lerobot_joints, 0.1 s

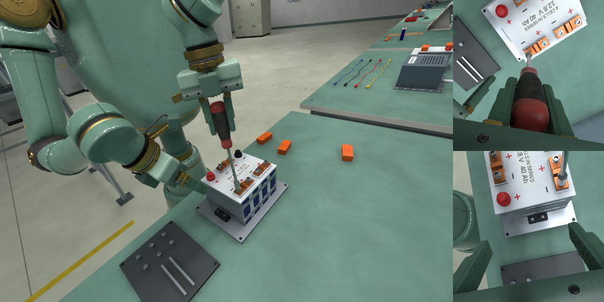R joints 5 20 -8 114 97 -128 -18, 346 -170 200, 1 50 -86, 100 -1 0, 94. L joints 105 -8 -118 84 -97 73 20, 400 -83 309, 8 0 -100, 72 69 6, 29. Torso joints 519. Base. Camera 680 -335 504, -61 55 -57, 73 66 -15
{"right_j1.pos": 5.4, "right_j2.pos": 19.7, "right_j3.pos": -8.3, "right_j4.pos": 114.2, "right_j5.pos": 97.1, "right_j6.pos": -127.8, "right_j7.pos": -17.6, "right_grip.pos": 86, "left_j1.pos": 105.4, "left_j2.pos": -7.8, "left_j3.pos": -118.0, "left_j4.pos": 84.4, "left_j5.pos": -97.0, "left_j6.pos": 73.2, "left_j7.pos": 20.1, "left_grip.pos": 27, "t1.pos": 518.7, "forward.pos": 0.0, "left.pos": 0.0, "turn_left.pos": 0.0}

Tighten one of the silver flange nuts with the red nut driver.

{"right_j1.pos": 5.4, "right_j2.pos": 19.7, "right_j3.pos": -8.3, "right_j4.pos": 114.2, "right_j5.pos": 97.1, "right_j6.pos": -127.8, "right_j7.pos": -17.6, "right_grip.pos": 86, "left_j1.pos": 104.7, "left_j2.pos": -7.1, "left_j3.pos": -117.2, "left_j4.pos": 84.7, "left_j5.pos": -98.3, "left_j6.pos": 74.0, "left_j7.pos": 47.5, "left_grip.pos": 18, "t1.pos": 518.8, "forward.pos": 0.0, "left.pos": 0.0, "turn_left.pos": 0.0}
